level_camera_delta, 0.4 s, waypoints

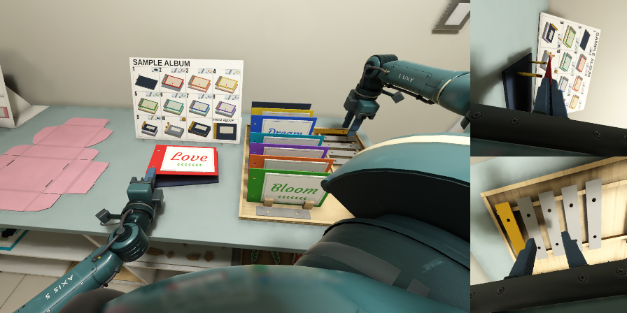R 402 395 551, 0 100 0, -8 0 -100, 41. L -243 419 364, -11 10 99, 14 -98 11, 1. Base. Head -36 44. Camera 486, 0 70 72, 100 0 0

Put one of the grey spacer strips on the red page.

R499499500500500500500 L500504500501500500499 B500500500
